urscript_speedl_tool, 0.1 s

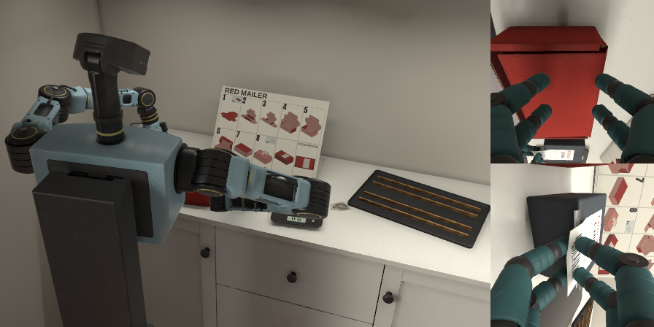R -12 978 1451, 21 47 86, 11 -88 46, 1, tips 19 -6 131, 19 10 131, -19 8 132, -19 -8 131. L -278 930 1606, 24 97 -5, 19 0 98, 44, tips 19 30 131, 19 -30 131, -19 -30 131, -19 30 131. Base. Camera 1056, 1 51 86, 100 -1 0

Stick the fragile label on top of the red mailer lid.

speedl(in_tool([-0.005, -0.006, -0.025, 0.00, 0.00, 0.00]), a=5) # right
rq_move(255) # right
set_thumb([0.000, 0.000, 0.000]) # right
set_index([0.000, 0.014, -0.008]) # right
set_middle([0.000, -0.022, -0.006]) # right
set_ring([0.000, -0.013, -0.007]) # right
speedl(in_tool([0.000, 0.000, 0.000, 0.00, 0.00, 0.00]), a=5) # left
rq_move(155) # left
set_thumb([0.000, 0.000, 0.000]) # left
set_index([0.000, 0.000, 0.000]) # left
set_middle([0.000, 0.000, 0.000]) # left
set_ring([0.000, 0.000, 0.000]) # left
set_base([0.000, 0.000, 0.00])
